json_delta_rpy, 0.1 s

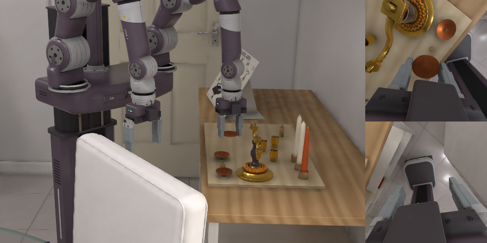R 327 -123 196, 0 0 -100, 0 -100 0, 94. L 344 255 139, 1 0 -100, -45 -89 0, 55. Base. Camera 1423 -1092 751, -66 68 -32, 71 70 2

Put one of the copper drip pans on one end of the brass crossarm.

{"left": {"position": {"x": 9.6, "y": 12.3, "z": 13.5}, "rotation": {"roll": 0.1, "pitch": 0.1, "yaw": 1.4}, "grip": 0.48}}
